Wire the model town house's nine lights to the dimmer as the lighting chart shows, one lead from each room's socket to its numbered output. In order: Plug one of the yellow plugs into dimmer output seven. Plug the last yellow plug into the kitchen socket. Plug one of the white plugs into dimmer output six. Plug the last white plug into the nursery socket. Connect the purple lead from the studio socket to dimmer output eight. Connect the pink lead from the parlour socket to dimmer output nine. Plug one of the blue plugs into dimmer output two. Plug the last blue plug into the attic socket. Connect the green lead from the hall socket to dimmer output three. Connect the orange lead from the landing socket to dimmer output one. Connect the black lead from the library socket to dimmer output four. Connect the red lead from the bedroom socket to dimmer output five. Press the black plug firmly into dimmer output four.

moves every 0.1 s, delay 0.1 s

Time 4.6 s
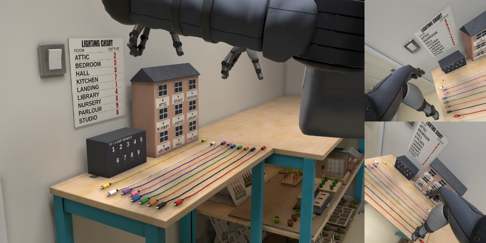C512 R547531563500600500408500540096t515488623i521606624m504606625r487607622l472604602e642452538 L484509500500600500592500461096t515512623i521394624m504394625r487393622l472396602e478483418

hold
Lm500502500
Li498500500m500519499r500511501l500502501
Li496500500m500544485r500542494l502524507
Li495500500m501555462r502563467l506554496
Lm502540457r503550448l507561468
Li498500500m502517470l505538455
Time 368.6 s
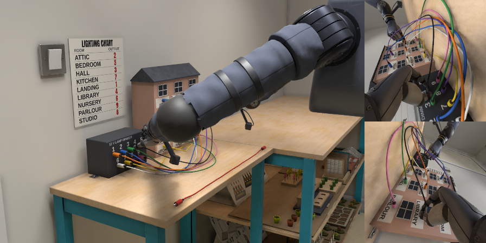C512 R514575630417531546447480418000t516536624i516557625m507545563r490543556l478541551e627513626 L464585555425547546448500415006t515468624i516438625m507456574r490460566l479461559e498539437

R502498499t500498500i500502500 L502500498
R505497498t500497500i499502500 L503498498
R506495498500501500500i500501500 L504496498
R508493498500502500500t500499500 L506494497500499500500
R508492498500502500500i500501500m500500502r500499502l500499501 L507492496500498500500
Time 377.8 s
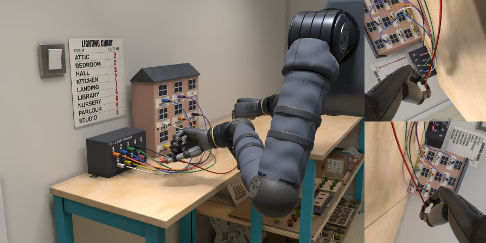C512 R551574612484538591401494486000t514536624i516558626m507544565r490542558l479541553e657558600 L488584515411537473527497404000t516463624i516442625m507455563r490457556l478458551e542574426

R483486510500484501500 L493494520500515499500
R485486510499485501500 L492494519500514500500
R486486509499486502500m500500499 L492494519500513500500
R486486509499487502500 L493495521499513500500
R485486509499487502500t501508498i501491498 L494496523499514500500
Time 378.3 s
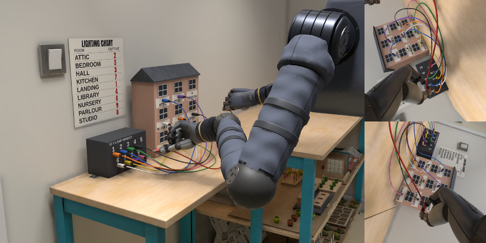C512 R541567617457537582410491457000t515536624i516558626m507545563r490543556l478542551e660545610 L484580527407537499500496400000t516463624i516442625m507455563r490457556l478458551e531569425

R484486509499486502500t501507498i501492498m500500501 L494497524500514500500
R483486508499486501500t501508498i502491497 L494499524500513500500
R483486508498486501500t501507498i501492497r500500501 L495501523499512500500
R482487509498487502500t501509498i501491497 L495503522499512500500
R483488510499488502500t501510497i501490497r500499500 L495504521499512499500
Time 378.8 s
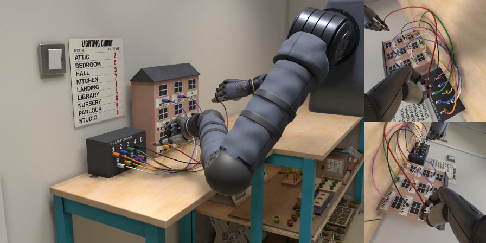C512 R531559621436537568424487436001t515536624i516558626m507545564r490543557l478542551e658534617 L481579541409536521475494403000t516463624i516442625m507455563r490457556l478458551e521564429

R484489509499489501500t501506498i501494498 L493503520499511499500
R486491508498490501500m500499501r500499501l501499501 L493503517500509500500
R488493507499492501500m500499502l501499502 L493503515500508500500
R491496506499494501500i501494498r500500502 L493504512500507500500
R493499505499495500500m499500502 L493505509500505500500
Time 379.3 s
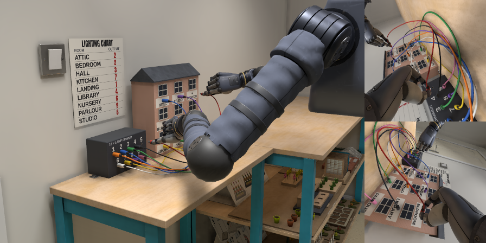C512 R522553625424537553439484423001t515535624i516558626m507544565r490542558l479541552e651522623 L478582553415537537457493410000t516463624i516442625m507455563r490457556l478458551e512558434

R493501504500496500500 L494507507500504500500
R493500504500496500500 L493506507500504500500
R494501504499497500500 L493506507500503500500
R495500504499497500500 L493505507500503500500
R496501502 L496504505
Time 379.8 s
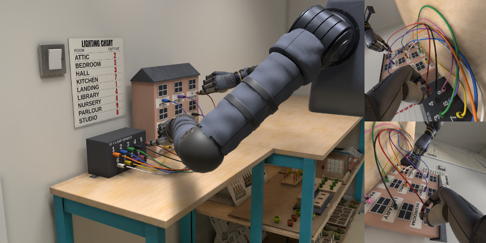C512 R518553628419537546445483418001t515536624i516558626m506544567r490542559l479541553e646516625 L474585557418537544451493413000t516463624i516442625m507455563r490457556l478458551e509555438

R497500501500499500500 L498502503500501500500
L500501502
R500499500 Lt500489496
hold
hold
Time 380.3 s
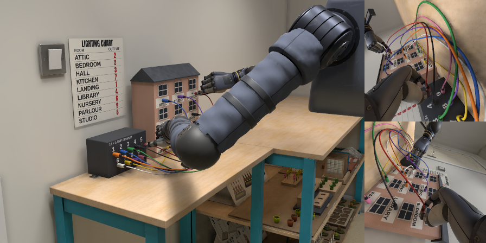C512 R517554628419537545447482417001t515536624i516558626m506544567r490542559l479541553e644515625 L472586559419537546449493414000t516463624i516442625m507455563r490457556l478458551e507554439

R499500500 L499499500
R497501501 L498499501
R497501501 L498499502
R498501500 L499500502
L499500501
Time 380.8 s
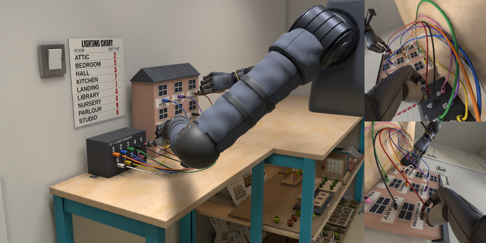C512 R516554629419537544447482417001t515536624i516558626m506544567r490542559l479541553e643515625 L472586560419537546449493414000t515463624i516442625m507455563r490457556l478458551e507554440

R500500500
hold
hold
R500499501t500507498i501492498 L499500500t501486495i502514495
Rm500500499r500500499 Lt501485494
R499500502t501508498m500500498l500501499 L499500501t501484494i502515494
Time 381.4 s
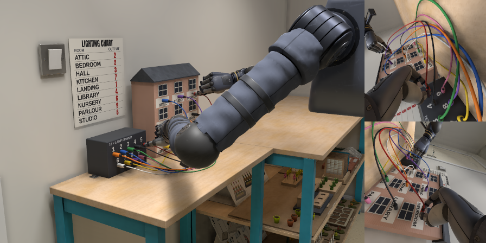C512 R516554629418537544447482417000t515536624i516558626m506544567r490542559l479541553e643515626 L471586560419537545449493414000t515463624i516442625m507455563r490457556l478458551e507554440

R498501502r500500498 L498499502i503515494
R498500502 L497499502
R498500502t501509498i501491497 L497500501
R496500503t501510497i502489496m500500499r500501499l500500499 L497501501
R495500503t501512496i502488495m500501498 L496501502
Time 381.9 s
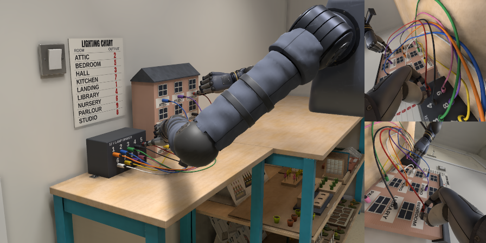C512 R515554629418537544447482417000t515536624i516558626m506544565r490542557l478541552e642515626 L471586561419537546449493414000t515463624i517442625m507455563r490457556l478458551e506553441

R495500503t501514495i502487495r500501499 L495501502
R495501504t502516495i503486495 L495501502
Rt502517494i503484494
hold
Rt501516494
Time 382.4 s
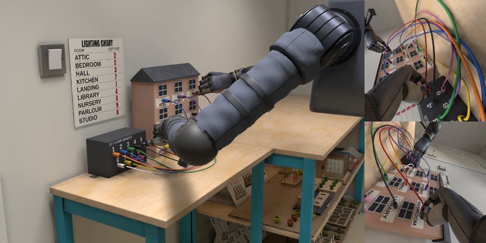C512 R515554630418537544447482417000t515537624i517557626m506545563r490543556l478541551e641515626 L470586561419537546449493415000t515463624i517442625m507455563r490457556l478458551e506553441

hold
Rt501517494i502482493 Lt502484494i502516494
R496500503 L495500502t502483494i502517494
Rt502518493 L494501502
L493501502
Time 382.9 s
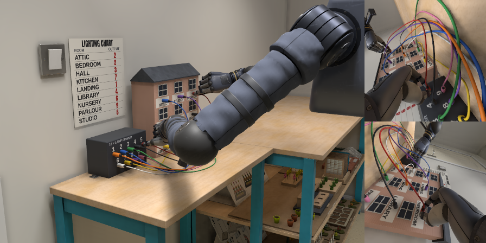C512 R515554630418537544447482417000t515537624i516557625m506545563r490543556l478541551e641515626 L470586561419537546449493415000t516462624i516442625m507455563r490457556l478458551e506553442

R495501504 L493501502
L492501503
R494500505
L491502503
R493501505 L490502504
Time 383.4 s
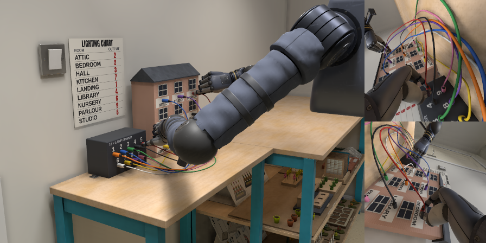C512 R514553630418537544447482417000t516537624i516558626m506545563r490543556l478541551e641515626 L470586562419537546448493415000t517462624i516442625m507455563r490457556l478458551e505553442

hold
Rt500517494i503481493
R496501504
hold
hold
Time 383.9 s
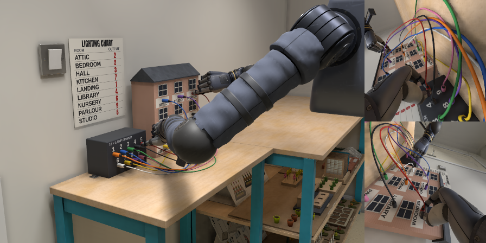C512 R514553630418537544447482417000t516537624i516558626m506545563r490543556l478541551e640515626 L469586562419537546448493415000t517462624i516442625m507455563r490457556l478458551e505552443

R495501504 L495502501
R494502505 L496501500
R494502505 L497502500t499484494i503518493
R494502505 L498502500
L499502500
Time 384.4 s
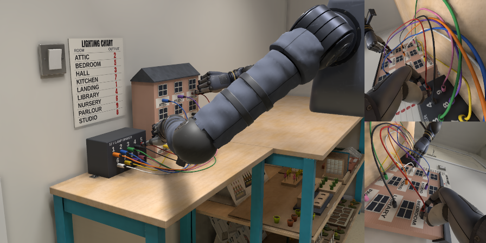C512 R514553631418537544447482417000t515537624i516557626m506545563r490543556l478541551e640515626 L469586562419537546448493415000t517462624i516442625m507455563r490457556l478458551e505553442

R494502505
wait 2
Ri504481492
hold
L497503501
hold
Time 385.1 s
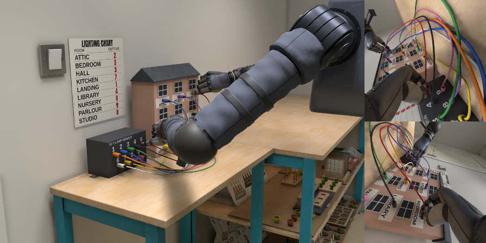C512 R513553631418537544447482417000t515537624i519557626m506545563r490543556l478541551e640515626 L469586562419537546449493415000t516462624i516442625m507455563r490457556l478458551e506553442

hold
R497503503t501514495i499484493 L498502500t501487495i503515494
R498503502t501505498i499494498 L498502499t500495498i501506498
R500503501t501499500i500501500 L499502499t500501500i500499500
R503503500t501498500i501502500 L500501498t500502500i499498500
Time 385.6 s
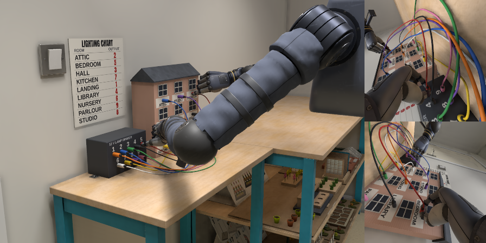C512 R513553631418537544447482417000t514537624i520557626m506545563r490543556l478541551e640515626 L469586561419537546449493415000t515463624i516441625m507455563r490457556l478458551e506553442

R506501499t501497500i501503500 L502498498t500503500i499498500
R509496497t501497500 L504495497
R513492496 L507491495i500500499
R516492497501501500500 L510488493500499500500
R516493499i499500499m500499502r500499501l500499501 L511488493t500501500m500500502r500501502l500501501
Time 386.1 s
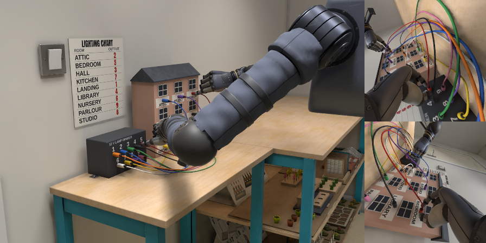C512 R517552630419537545447483417006t515533624i521561626m506545563r490543556l478541551e644514626 L470584560419537545449493414005t515466624i515438625m507455563r490457556l478458551e506553440

R514495502500501500500i497501499m500499505r500499502l501498503 L510489492500499501500t500502500m500502504r500501504l501502503
R513501504500502499500i496501500m500498507r500497504l501498505 L507491489500497501500i500500501m499502508l501502506
R513507506501503499500m500499507r500498506l500500504 L504494484500496501500m499501504r500501506l500500504
R515514507502504498500i497500500m500500506r500500504l500500503 L501496476500495502500i500501500m500500502l500501502
R516520507503505498500i499500500m500500502r500500502 L498495470500493502500m500500502r500501505l500500502
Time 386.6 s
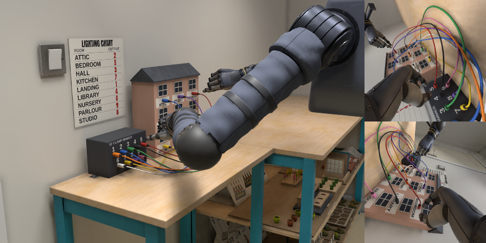C512 R525552632421537548443484419005t515533624i517562626m506543570r490540561l478539556e652513624 L475579554417536542453492412006t515468624i515437626m506457569r490459561l479460556e508553434

R517522507503506498500t500499501i499500500m500500502r500500502l500500502 L495496468500492502500r500500502
R517524506503506498500 L492497468500492503500m500500502r500500502l500500502
R514524503503506498500r500500502l500500502 L490498471500493503500m500500502
R510526500503507498500r500500502l501499502 L488498474500493502500m500500502
R505529500503507498500 L484500475500493502500m500500502l501500501
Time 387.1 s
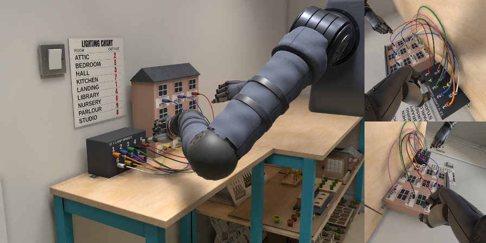C512 R534564635428537558435491425006t515532625i516562626m506543574r490540564l478540558e660523620 L471577536410532530465490407005t515468624i515438625m506457572r490460566l478460558e514553421

R501534501504508497500 L481502475500493503500m500499502
R497535502504508497500 L481502477500494503500
R494534502503508497500 L483501479500495502500
R494527502502506498500 L487501483500495501500
R496519501502504499500 L490501488
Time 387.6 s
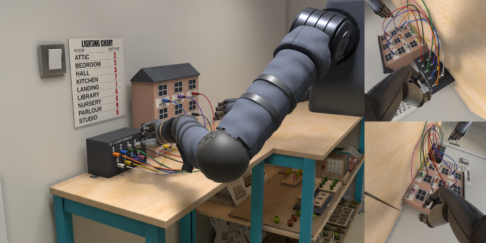C512 R535582636439537570424499435006t515532625i516562626m506543574r490540566l479539560e658543612 L462577523406529519477489403006t515468624i515438625m506456574r490460566l479460559e517551413

R498509500
R500502500 L499500499500499501500
R500500500
hold
hold
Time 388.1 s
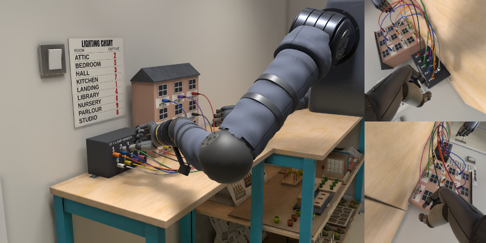C512 R534587637442536573422501438006t515532625i516562626m506543574r490540566l479539560e657549609 L459577519405528516480489403006t515468624i515438625m506456574r490460566l479460559e518551412

hold
L501499500
L501498500
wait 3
Lt503499501i500496501m500500501
Lt525488498i499481501m499499513r500500502l500501501
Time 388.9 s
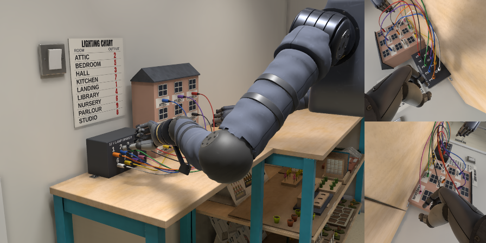C512 R534587637442536573422501437006t515532625i516562626m506543574r490540566l479539560e656549609 L459577519405527516480489403006t515468624i515438625m506456574r490460566l479460559e518551412

Lt544471486i499449494m497477542r499493531l500501513
Lt545455470i508432478m495427546r495454554l493483538
L501500500t523447459i507444474m497398514r494410536l484443540
Lt498454461i509469478m501420487r494408501l478420512
Lt489473477i506489489r497442478l486437488
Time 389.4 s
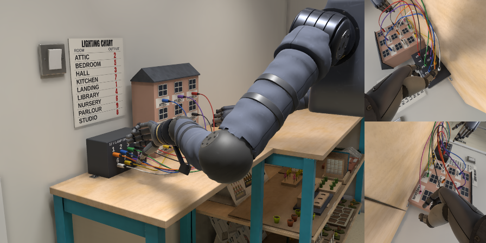C512 R534587637442536573422501437006t515532625i516562626m506543574r490540566l479539560e656549609 L459577519405527516480489403031t569424596i520369609m502387626r486415621l473443599e518551412

Lt490490494i505499498m502490491r500487492l496475486
Lt498504506i503508507m501514510r500506504l500496496
Lt493511513i503514511m500572518r503550519l502515509
Lt486516516i502522515m501605483r506591493l511558511
Lt475516514i502517510m501583446r506587454l518578480
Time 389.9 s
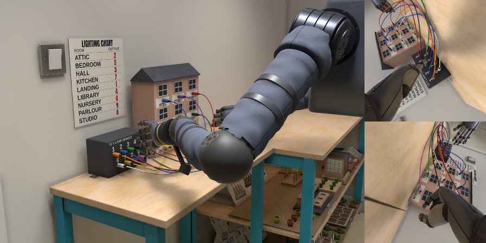C512 R534587637442536573422501437006t515532625i516562626m506543574r490540566l479539560e656549609 L459577519405527516480489403015t559403582i527370611m504377622r484378614l459386593e518551412

Lt476510507m501536446r502547439l516559457
Li501504501m500505475r501509461l510522459
Lt494506495i501500499m500500493l503501479
Lt501505496i501499499m500499495
Rt503501500i499503500m500500501 Lt500503500r500500498l500499496
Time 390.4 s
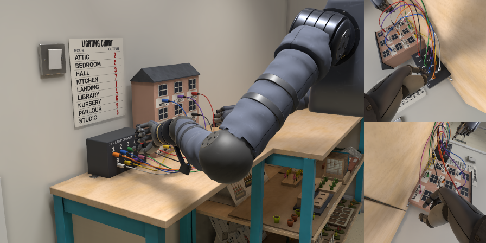C512 R534587637442536573422501437006t515532625i516562626m506543574r490540566l479539560e656549609 L459577519405527516480489403000t532419596i528393624m505461568r490463560l478463558e518551412

Rt525510498i499522501m499502515r500500502 Lt500501499m500500497
Rt544529486i502551493m498524543r498506531l500500511 Lt500501499i500496498m500500499
Rt546546470i507567479m497575546r494545554l493518538 Li500496498
Rt523554458i509553475m499604511r490594534l483560539
Rt496547461i509527482m500583483r493591503l478579513
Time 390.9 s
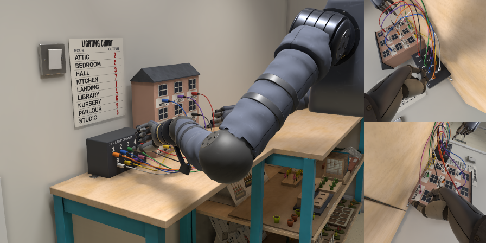C512 R534587637442536573422501437019t560557612i517612620m504570620r488548601l479539576e656549609 L459577519405527516480489403000t533422595i528394624m505460564r490463559l478462555e518551412

Rt489527477i505509492r499554481l487560490
Rt495509492i503504496m501504496r501516488l496521489
Rt497497505i502496504m500481513r502501499l498505495
Rt495488514i502483513m501425519r504457517l501484509
Rt485483517i502477517m501397481r507410498l512441508
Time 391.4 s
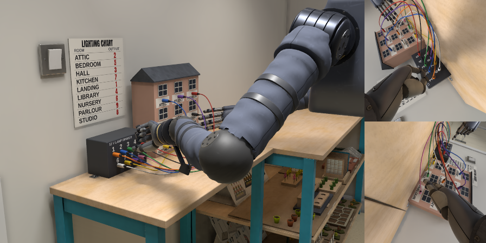C512 R534587637442536573422501437026t560601576i527640602m504644610r482638604l458616592e656549609 L459577519405527516480489403000t533422594i528394624m505460564r490463559l478462555e518551412

Rt478483513i501476514m501418445r507408454l520423477
Rt479489505m501465447r505448439l515443456
Rt489493503l509482458
Rt497498499m500500493
Rt500498500m500501495r500501497l501501494
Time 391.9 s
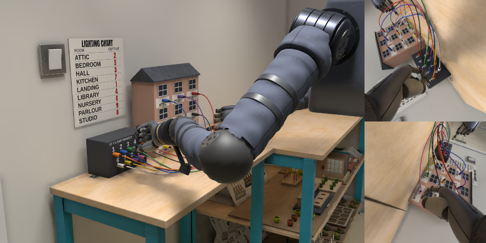C512 R534587637442536573422501437000t533581594i528610621m506539569r490537562l477536561e656549609 L459577519405527516480489403000t533422594i528394624m505460564r490463559l478462555e518551412

R498502501t500498500l500500498 L498501501
R494504502 L494502505
R490506503t500499500 L492503508
R489507504 L492504509
R491507504 L494504508
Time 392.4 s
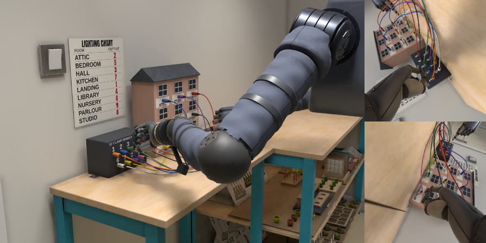C512 R531589638442536573422501437000t533578594i528610621m506540564r490538559l478537555e654550609 L457578521405527516480489403000t533422594i528394624m505460564r490463558l478462555e517552414

R494504503 L495503507
R497502502t499500500 L497502504
hold
hold
R499500501 L500501500
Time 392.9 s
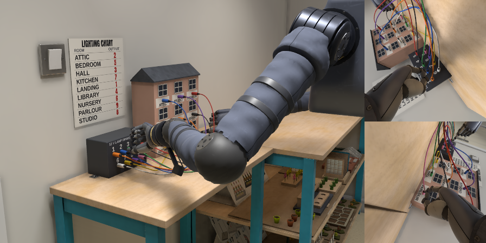C512 R528591639442536573422501437000t533578594i528610621m506540564r490538559l478537555e650551609 L455579524405527516480489403000t533422594i528394624m505460564r490463558l478462555e516554417

R498501502 L499502501
R497501501 L499502502
R497501501 L499501501
R497501502 L498501501
R497501502i501500501 L496501502i501496498
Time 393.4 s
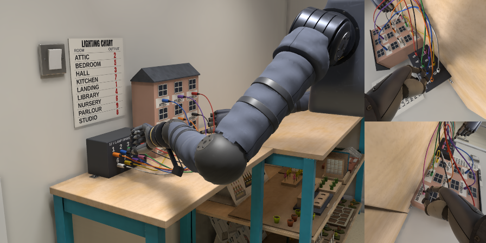C512 R527591640442536573422501437000t532578594i528610621m506540564r490538559l478537555e649551609 L455580525405527516480489403000t533422594i528394624m505460564r490463558l478462555e516554418

R496500503 L495501503i501496497
R495501504 L495501502i501496497
R495502504 L495501502i501495496
R497503503500501499500 L495501502
R498502503i501498500 Li501496495
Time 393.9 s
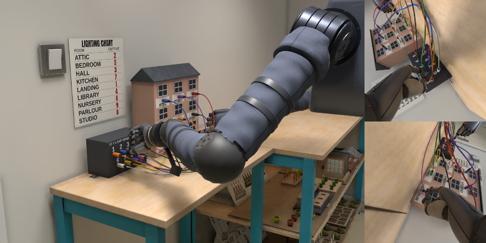C512 R525591640441536573422500437000t532578594i528610622m506540564r490538559l478537555e647550610 L453580526405528517480490403000t533422594i528392624m505460564r490463558l478462555e515554419

Li502496496
Ri502499500 Li502496496
Ri502499500 Li502498499
Li501500500
Ri502499500 Li500502502
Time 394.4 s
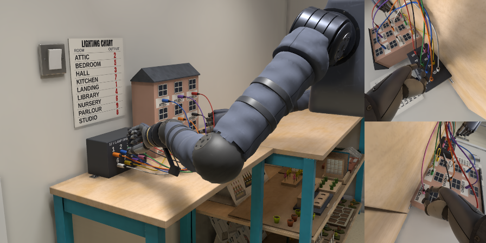C512 R525591641442536573422500437000t532578594i528611621m506540564r490538559l478537555e647550610 L452580526405528516480489403000t533422594i530387618m505460564r490463558l478462555e515554419

hold
R502500500 L501499499i500502502
R505500498i502498501 L502498498i500502502
R507500497 L502498496i500503502
R508500496i502498501 L502499494
R506502498 L501502494
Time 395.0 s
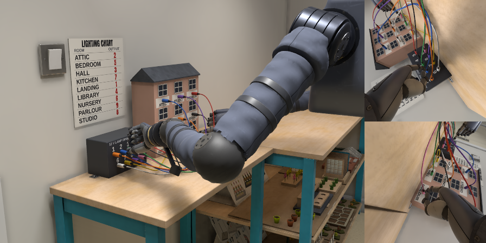C512 R527591640442537573422501438000t532578594i529610621m506540564r490538559l478537555e649550609 L453580525405527516480489403000t533422594i529389620m505460564r490463558l478462555e516554418

R502504500 L499503496
R500505501i500499500 L498503498i500501501
R499504501 L498503500
R499503501 L498503500
hold
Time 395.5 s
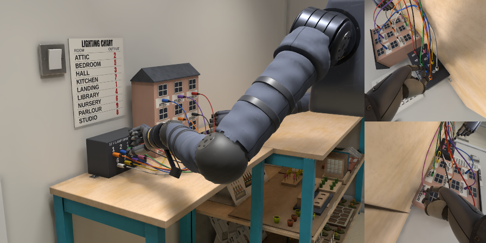C512 R528592640442536573422500437000t532578594i528610621m506540564r490538559l478537555e650551609 L453580523405527517480490403000t533422594i528389621m505460564r490463558l478462555e516553417

hold
R500501501 L499501500i502503501
R502499500 L500499499
R503498500 L501498498
R504496499 L502497498499500500500i502503501
R503495498 L503496498i501501500
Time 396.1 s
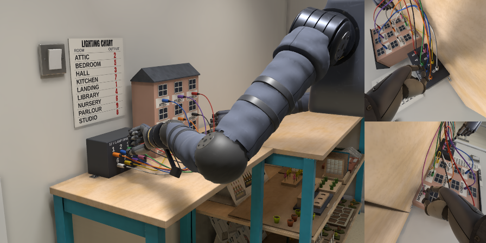C512 R529592640442537573422501438000t532578594i529610621m506540564r490538559l478537555e651551609 L454580523405528516480489403000t533422594i529391622m505460564r490463558l478462555e516553416

R503495497 L503496498i500499500
R502497497498498500500i499500500 L503498499502502498500i499498499
R502498497496496501500i499501500 L504499500505505496500
R501497498495494501500 L504500500507507495500
R501497498494492501500 L504500500508508494500
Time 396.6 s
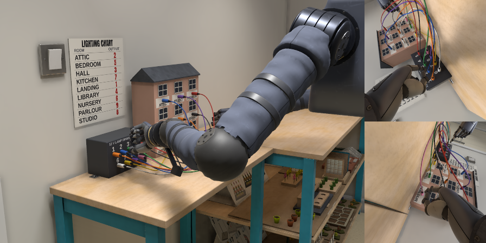C512 R530590638439539569424498434000t532578594i529610621m506540564r490538559l478537555e653548610 L456579522407530523475494403000t533422594i529390621m505460564r490463558l478462555e516551414

R502497498492490501500 L504499500509510493500
R502497498491490501500 L504500500510511493500
R502497499491490501500 L504501500511511493500
R501498498491490501500 L503501500510511492500
R501498499492491501500 L502500501509510493500
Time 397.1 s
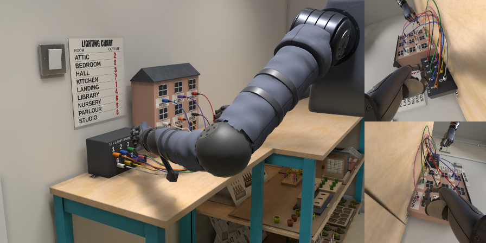C512 R531589636427546550438485423000t532578594i529610621m506540564r490538559l478537555e650534619 L458579523419536546457517411000t533422594i529390621m505460564r490463558l478462555e517547409

R501499499493492500500 L502500501508508494500
R501499500495494500500 L502501500506506496500
R500499500497496501500 L501501500504504498500
hold
R499500500499500500500
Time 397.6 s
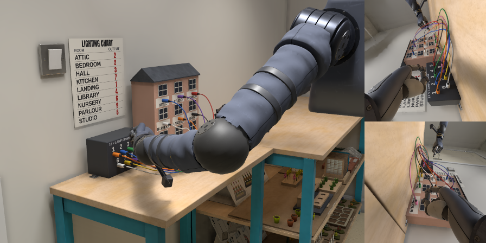C512 R531588635421550537447477418000t532578594i529610621m506540564r490538559l478537555e647529622 L460579524428536559449530420000t533422594i529390621m505460564r490463558l478462555e516546408

hold
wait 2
Lt500507508i498500501
Lt497527523i493502502m500499503r500499501
Lt491561531i491503502m501499505r500499503l501500501
Lt486572522i490504502m501498508r500498506l501500502
